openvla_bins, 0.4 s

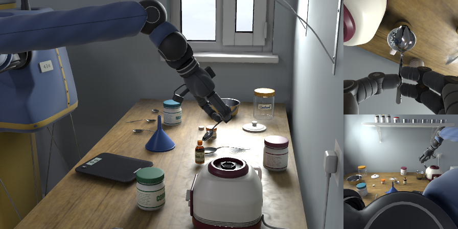R 150 10 1235, 56 72 41, -32 -27 91, 0, tips 0 -13 159, 15 8 161, -15 9 161. Base. Camera 618, -2 -95 -30

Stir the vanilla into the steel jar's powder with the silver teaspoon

95 139 145 108 53 139 1 128 128 128 128 128 128 128 128 128 128 128 128
